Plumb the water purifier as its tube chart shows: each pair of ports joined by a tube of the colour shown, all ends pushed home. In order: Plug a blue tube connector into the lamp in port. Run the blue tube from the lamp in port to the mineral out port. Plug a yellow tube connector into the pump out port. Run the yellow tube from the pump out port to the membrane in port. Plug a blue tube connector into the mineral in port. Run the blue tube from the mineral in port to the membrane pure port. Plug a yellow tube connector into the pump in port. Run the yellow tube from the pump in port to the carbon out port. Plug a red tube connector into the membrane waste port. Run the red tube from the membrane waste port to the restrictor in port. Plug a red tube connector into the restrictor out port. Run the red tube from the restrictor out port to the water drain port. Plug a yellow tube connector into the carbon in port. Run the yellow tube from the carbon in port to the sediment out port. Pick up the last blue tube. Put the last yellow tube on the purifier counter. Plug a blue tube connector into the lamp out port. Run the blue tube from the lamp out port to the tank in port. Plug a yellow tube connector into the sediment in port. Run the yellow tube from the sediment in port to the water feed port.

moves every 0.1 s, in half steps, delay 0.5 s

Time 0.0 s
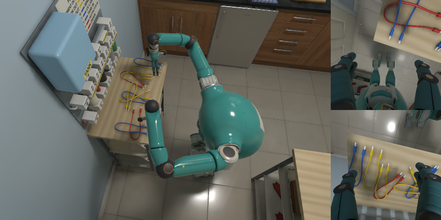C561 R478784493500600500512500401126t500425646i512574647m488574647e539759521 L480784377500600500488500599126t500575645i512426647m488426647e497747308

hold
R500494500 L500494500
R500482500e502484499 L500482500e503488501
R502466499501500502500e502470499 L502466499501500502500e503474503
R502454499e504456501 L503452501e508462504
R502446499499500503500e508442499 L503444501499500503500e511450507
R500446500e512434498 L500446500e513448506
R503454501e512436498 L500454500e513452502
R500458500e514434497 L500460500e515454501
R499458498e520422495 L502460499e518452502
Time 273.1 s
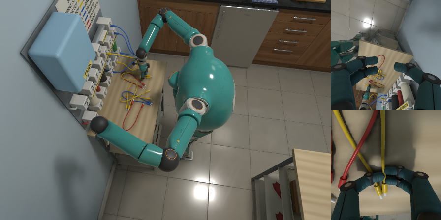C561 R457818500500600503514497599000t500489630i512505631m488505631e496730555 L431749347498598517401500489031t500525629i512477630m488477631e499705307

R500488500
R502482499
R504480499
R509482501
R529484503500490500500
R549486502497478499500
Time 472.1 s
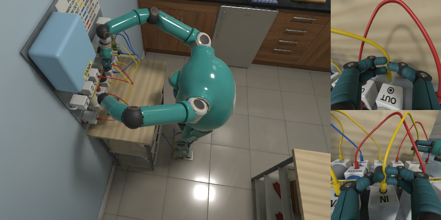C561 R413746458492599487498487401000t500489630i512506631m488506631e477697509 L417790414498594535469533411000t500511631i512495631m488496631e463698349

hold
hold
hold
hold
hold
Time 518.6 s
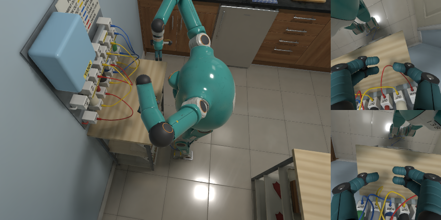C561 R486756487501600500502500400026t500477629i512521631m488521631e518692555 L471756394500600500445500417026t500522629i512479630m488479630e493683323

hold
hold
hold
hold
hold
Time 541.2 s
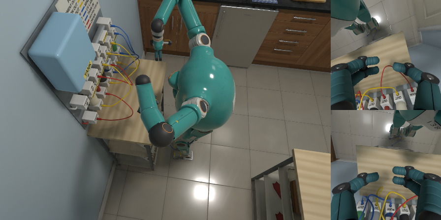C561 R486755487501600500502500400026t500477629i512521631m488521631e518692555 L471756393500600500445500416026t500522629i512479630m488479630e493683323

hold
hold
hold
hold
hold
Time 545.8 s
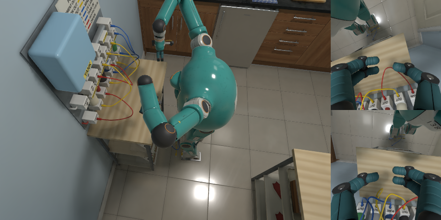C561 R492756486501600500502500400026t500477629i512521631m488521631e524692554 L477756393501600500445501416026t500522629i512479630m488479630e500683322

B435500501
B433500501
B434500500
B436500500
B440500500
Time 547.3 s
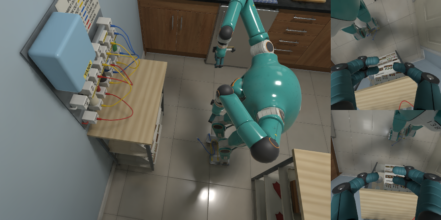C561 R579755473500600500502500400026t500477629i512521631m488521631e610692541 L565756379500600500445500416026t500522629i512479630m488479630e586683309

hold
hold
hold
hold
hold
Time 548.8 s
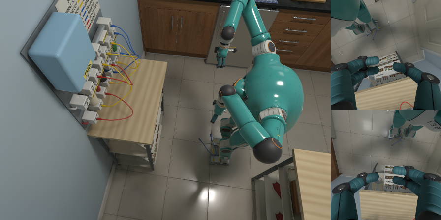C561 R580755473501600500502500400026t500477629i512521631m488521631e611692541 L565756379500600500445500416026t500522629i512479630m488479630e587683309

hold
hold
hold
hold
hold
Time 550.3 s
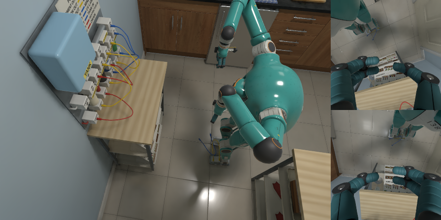C561 R580755473501600500502500400026t500477629i512521631m488521631e611692541 L565756379500600500445500416026t500522629i512479630m488479630e587683309

hold
hold
hold
hold
hold
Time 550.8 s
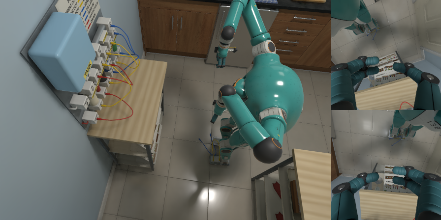C561 R580755473501600500502500400026t500477629i512521631m488521631e611692541 L565756379500600500445500416026t500522629i512479630m488479630e587683309

hold
hold
hold
hold
hold
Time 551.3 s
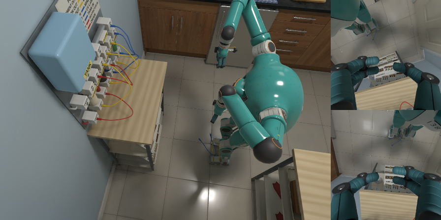C561 R580755473501600500502500400026t500477629i512521631m488521631e611692541 L565756379500600500445500416026t500522629i512479630m488479630e587683309

hold
hold
hold
hold
hold
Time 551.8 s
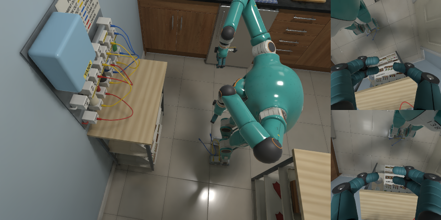C561 R580755473501600500502500400026t500477629i512521631m488521631e611692541 L565756379500600500445500416026t500522629i512479630m488479630e587683309

hold
hold
hold
hold
hold
hold
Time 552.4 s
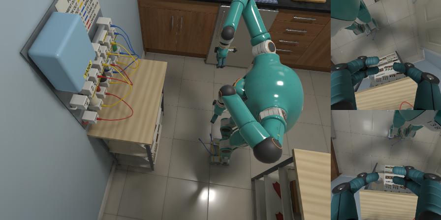C561 R580755473501600500502500400026t500477629i512521631m488521631e611692541 L565756379500600500445500416026t500522629i512479630m488479630e587683309

hold
hold
hold
hold
hold
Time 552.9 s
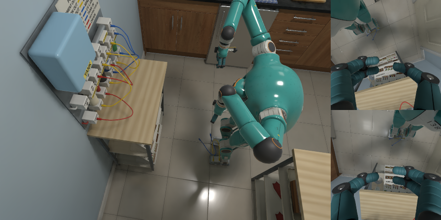C561 R580755473501600500502500400026t500477629i512521631m488521631e611692541 L565756379500600500445500416026t500522629i512479630m488479630e587683309

hold
hold
hold
hold
hold
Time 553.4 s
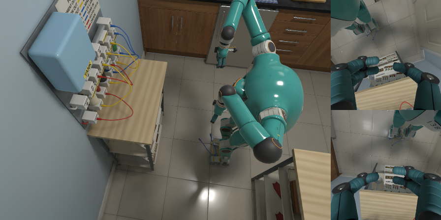C561 R580755473501600500502500400026t500477629i512521631m488521631e611692541 L565756379500600500445500416026t500522629i512479630m488479630e587683309

hold
hold
hold
hold
hold
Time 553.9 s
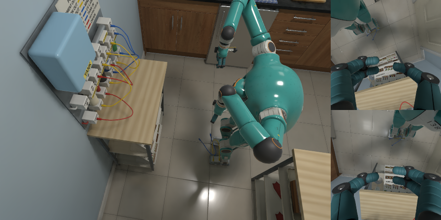C561 R580755473501600500502500400026t500477629i512521631m488521631e611692541 L565756379500600500445500416026t500522629i512479630m488479630e587683309

hold
hold
hold
hold
hold
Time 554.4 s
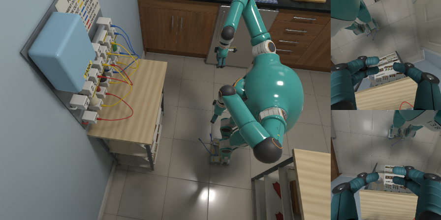C561 R580755473501600500502500400026t500477629i512521631m488521631e611692541 L565756379500600500445500416026t500522629i512479630m488479630e587683309

hold
hold
hold
hold
hold
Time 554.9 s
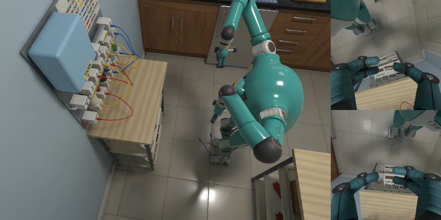C561 R580755473501600500502500400026t500477629i512521631m488521631e611692541 L565756379500600500445500416026t500522629i512479630m488479630e587683309

hold
hold
hold
hold
hold
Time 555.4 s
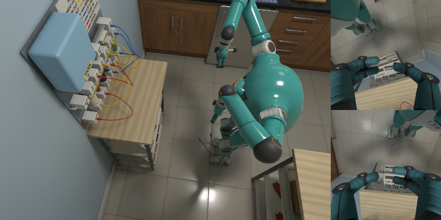C561 R580755473501600500502500400026t500477629i512521631m488521631e611692541 L565756379500600500445500416026t500522629i512479630m488479630e587683309

hold
hold
hold
hold
hold
hold
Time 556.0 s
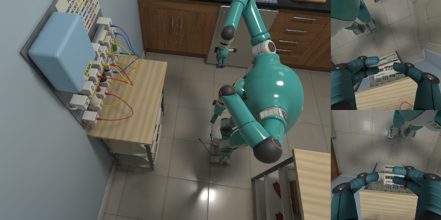C561 R580755473501600500502500400026t500477629i512521631m488521631e611692541 L565756379500600500445500416026t500522629i512479630m488479630e587683309

hold
hold
hold
hold
hold
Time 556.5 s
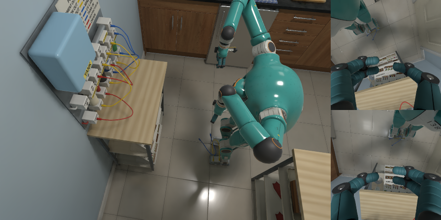C561 R580755473501600500502500400026t500477629i512521631m488521631e611692541 L565756379500600500445500416026t500522629i512479630m488479630e587683309

hold
hold
hold
hold
hold
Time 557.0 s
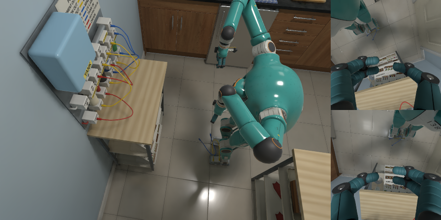C561 R580755473501600500502500400026t500477629i512521631m488521631e611692541 L565756379500600500445500416026t500522629i512479630m488479630e587683309

hold
hold
hold
hold
hold
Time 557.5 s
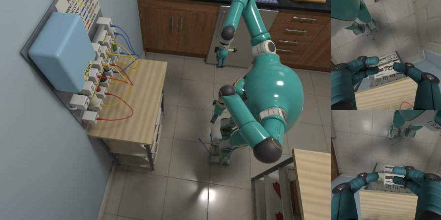C561 R580755473501600500502500400026t500477629i512521631m488521631e611692541 L565756379500600500445500416026t500522629i512479630m488479630e587683309

hold
hold
hold
hold
hold
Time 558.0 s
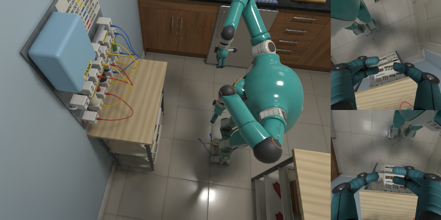C561 R580755473501600500502500400026t500477629i512521631m488521631e611692541 L565756379500600500445500416026t500522629i512479630m488479630e587683309

hold
hold
hold
hold
hold
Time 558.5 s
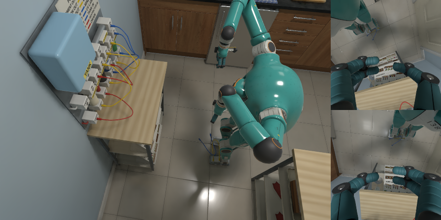C561 R580755473501600500502500400026t500477629i512521631m488521631e611692541 L565756379500600500445500416026t500522629i512479630m488479630e587683309

hold
hold
hold
hold
hold
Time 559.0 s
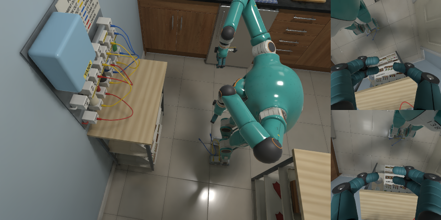C561 R580755473501600500502500400026t500477629i512521631m488521631e611692541 L565756379500600500445500416026t500522629i512479630m488479630e587683309

hold
hold
hold
hold
R496510501500502500500 L496510499500506500500
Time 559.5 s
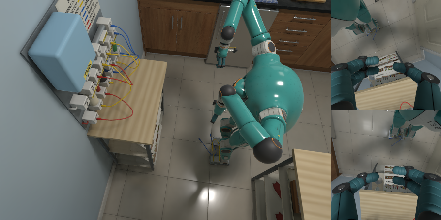C561 R580755473501600500502500400026t500477629i512521631m488521631e611692541 L565756379500600500445500416026t500522629i512479630m488479630e587683309

R491520503500506500500 L492518501500514500500
R485530505500510500500 L487528500500520500500
R483536506500512500500 L484534502500524500500
R481542507500512500500 L481540500500528500500
R480546509500514500500 L479542501500532500500
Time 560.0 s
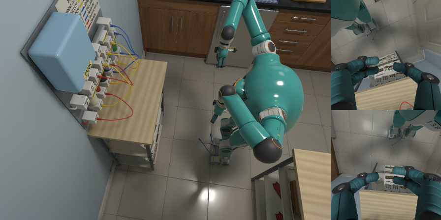C561 R579756473501600500502500400026t500477629i512521631m488521631e611692541 L565757379500600500444500417026t500522629i512479630m488479630e587684309

R477548508501514502500 L479542501501532502500
R477548508501514502500 L479542501501532502500
R477546508500514500500e485512499 L479544501500532500500
R478546510500514500500 L479544501500532500500e476512511
R478546510501516502500 L479544501500532500500
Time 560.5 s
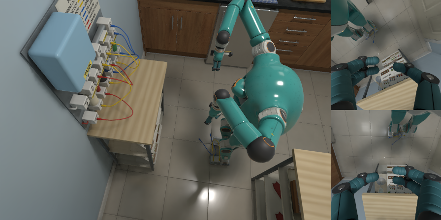C561 R575767475501600500490500400026t500477629i512521631m488521631e607696541 L560767379501600500425501434026t500522629i512479630m488479630e581687311

R477546508499516503500 L479542501501532502500
R479550507500514500500 L478546499500532500500
R479548507500514500500 L478544499500532500500
R477548508500514500500 L479544501501532502500
R478546510501514502500 L479544501501532502500e477516514
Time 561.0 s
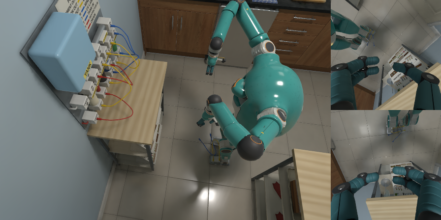C561 R568780478500600500476500403026t500477629i512521631m488521631e602701541 L555778380501600500409500460026t500522629i512479630m488479630e574691314

R478546510501516502500 L478544499500532500500
R478548510500514500500 L479544501500532500500
R477548508498514501500 L479544501500532500500
R477548508501514502500e482520491 L479544501500532500500
R477548508501514502500 L479542501501532502500
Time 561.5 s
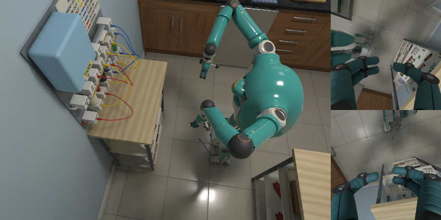C561 R562793480500600500463500407026t500477629i512521631m488521631e597707540 L549791380500600500401500490026t500522629i512479630m488479630e567696318

R477546508500516500500 L479542501501532502500
R480550509500516500500 L481546500500532500500
R477546508501514502500 L479542501500532500500
R482540509500512500500 L479542501500532500500
R485534505498510501500 L479542501501532502500
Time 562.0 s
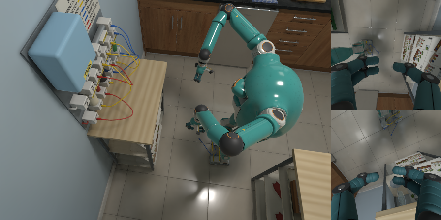C561 R556806482500600500451500413026t500477629i512521631m488521631e592714538 L543803380500600500402500521026t500522629i512479630m488479630e561702322

R489524504499508503500e490510495 L481538500501528502500
R492516503 L485532499500524500500e488516513
R496508501500502500500 L489524500500518500500
L492512501501510502500
L500512500500504500500
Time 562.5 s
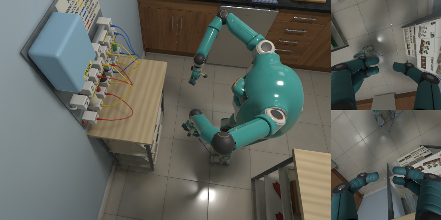C561 R551819485500600500440500420026t500477629i512521631m488521631e587721537 L537815381500600500413500550026t500522629i512479630m488479630e555711325

hold
hold
hold
hold
hold
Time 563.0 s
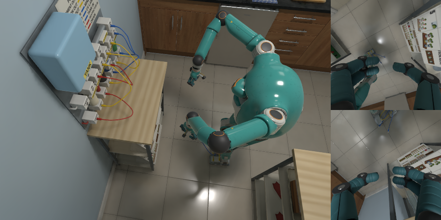C561 R550821485500600500438500422026t500477629i512521631m488521631e586722536 L534821381500600500421500562026t500522629i512479630m488479630e553714328

hold
hold
hold
hold
hold
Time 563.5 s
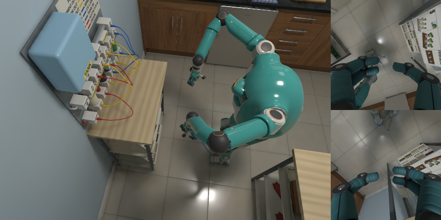C561 R550821485500600500438500422026t500477629i512521631m488521631e586721536 L534821381500600500421500562026t500522629i512479630m488479630e553714328

hold
hold
hold
hold
hold
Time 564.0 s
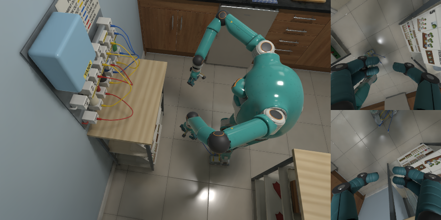C561 R550821485500600500438500422026t500477629i512521631m488521631e586721536 L534821381500600500421500562026t500522629i512479630m488479630e553714327

hold
hold
hold
hold
hold
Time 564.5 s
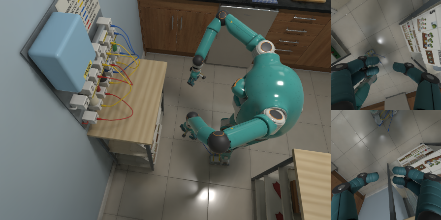C561 R550821485500600500438500422026t500477629i512521631m488521631e586721536 L534821381500600500421500562026t500522629i512479630m488479630e553714327

hold
hold
hold
hold
hold
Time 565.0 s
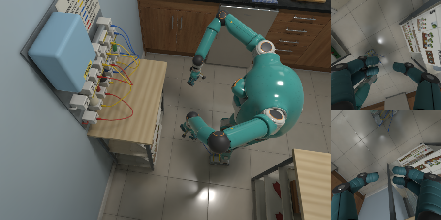C561 R550821485500600500438500422026t500477629i512521631m488521631e586721536 L534821381500600500421500562026t500522629i512479630m488479630e553714327

hold
hold
hold
R500502500 L500502500
R502510499e498518505 L500508500499500498500e495514493
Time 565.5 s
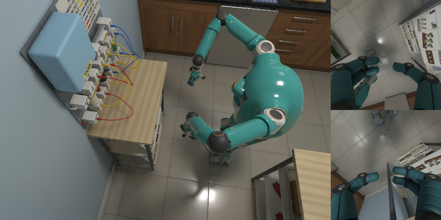C561 R550821485500600500438500422026t500477629i512521631m488521631e586721536 L534821381500600500421500562026t500522629i512479630m488479630e553714327

R502518499499500498500e496534512 L502518499e491530486
R503526501e493544517 L502526499501500497500e489540481
R500526500500500500500e493546517 L500526500e488544479
R502532499e491554518 L502532499500500500500e486552479
R502536499500500500500e491560518 L500536500e486560479
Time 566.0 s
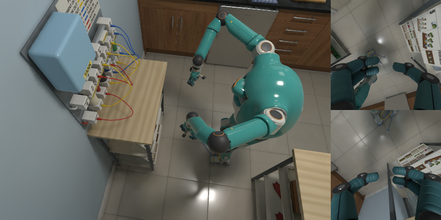C561 R550822485500600500438500422026t500477629i512521631m488521631e586723536 L534822381500600500421500562026t500522629i512479630m488479630e553715327

R500542500e491566518 L500542500500500500500e486566479
R498546501500500500500e493568515 L500546500e489568481
R500550500e492570513 L500550500e490572482
R498546501e496566512 L498546501e492570484
R499540498e495560510 L500540500e495562487
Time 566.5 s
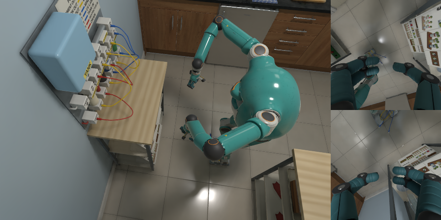C561 R551831485502600499438501422026t500477629i512521631m488521631e584737541 L535832381502600500421502562026t500522629i512479630m488479630e549729322

R498540501e497556510 L498540501e496558489
R500540500e496554508 L498540501e495558491
R500540500e498554507 L500540500e497556491
R498536501e498550507 L500536500e497552492
R500540500e498552505 L500540500e497554492
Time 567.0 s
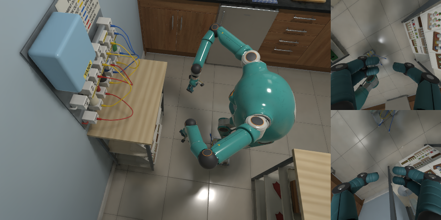C561 R550844485502600499438501422026t500477629i512521631m488521631e583756545 L535844381502600500421502562026t500522629i512479630m488479630e547748317

R500544500501500502500e498554505 L500544500e497558492
R500544500e498554505 L500544500e497558492
R498544501e498554505 L498544501501500502500e498556494
R500542500e498552505 L498542501e498552494
R500540500e497550503 L500540500e498552494
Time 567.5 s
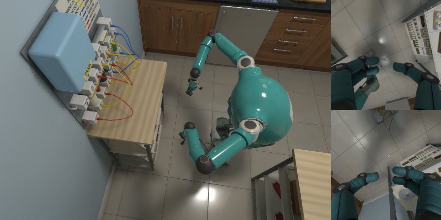C561 R550855485502600499438501422026t500477629i512521631m488521631e582771547 L535855381502600500421502562026t500522629i512479630m488479630e546764315

R500544500e497552503 L500544500e498556494
R500546500e497554503 L500546500e496558495
R500546500e497556503 L499546498e496556495
R498544501e497552503 L500542500e496554495
R498544501e497552503 L500544500e497554497
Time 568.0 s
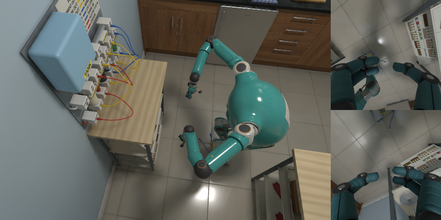C561 R550867485501600500438500422026t500477629i512521631m488521631e582785548 L535867381501600500422501562026t500522629i512479630m488479630e545779313

R500540500e497550503 L500542500e495552498
R500542500e497550503 L498544501e495554498
R500542500e495548504 L498542501e495552498
R500544500e495550504 L500542500e494552496
R500544500e495554504 L500544500e494556496
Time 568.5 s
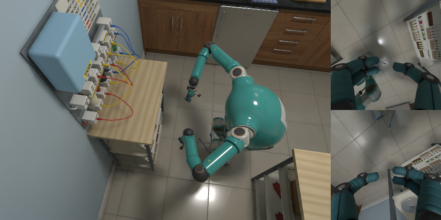C561 R550880485501600500438500422026t500477629i512521631m488521631e581800550 L535880381501600500421501562026t500522629i512479630m488479630e544794312

R500546500e495558504 L500546500e494560496
R500544500e495556504 L500544500e494558496
R498544501e495554504 L500544500e494558496
R498542501e493552505 L499542498e494556496
R497500499 L498502501
